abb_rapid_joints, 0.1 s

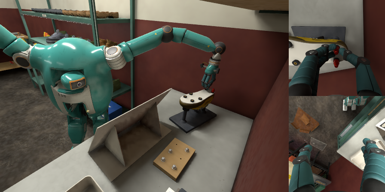R joints -5 147 35 84 -36 101 114, 364 -305 468, 0 0 -100, 0 100 0, 126, tips 0 -75 146, 12 74 147, -12 74 147. L joints 73 129 -110 57 -46 76 52, 57 806 198, 0 0 -100, -46 89 0, 6, tips 0 13 145, 12 -9 146, -12 -11 146. Torso joints 478. Base. Camera 850 334 600, -86 8 -51, 7 100 4
T_ROB_R: MoveAbsJ [-4.6,146.8,34.9,83.7,-35.5,101.2,113.8], vmax, fine, tool0;
T_ROB_R: g_MoveTo 126.1;
T_ROB_R: Set_thumb [0.0,-74.9,145.6];
T_ROB_R: Set_index [11.5,73.6,146.7];
T_ROB_R: Set_middle [-11.5,73.6,146.7];
T_ROB_L: MoveAbsJ [73.2,128.6,-110.2,57.0,-46.5,76.1,51.6], vmax, fine, tool0;
T_ROB_L: g_MoveTo 5.9;
T_ROB_L: Set_thumb [0.0,13.2,144.8];
T_ROB_L: Set_index [11.5,-8.9,145.6];
T_ROB_L: Set_middle [-11.5,-10.7,146.0];
Set_torso [478.2];
Set_base [0.0,0.0,0.0];

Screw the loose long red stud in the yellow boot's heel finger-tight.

T_ROB_R: MoveAbsJ [-4.7,146.8,34.9,83.6,-35.6,101.2,113.7], vmax, fine, tool0;
T_ROB_L: MoveAbsJ [75.2,129.1,-110.2,57.5,-48.6,76.7,26.6], vmax, fine, tool0;
T_ROB_L: g_MoveTo 0.0;
T_ROB_L: Set_thumb [0.0,-5.8,135.8];
T_ROB_L: Set_index [11.5,3.1,140.6];
T_ROB_L: Set_middle [-11.5,4.3,140.0];
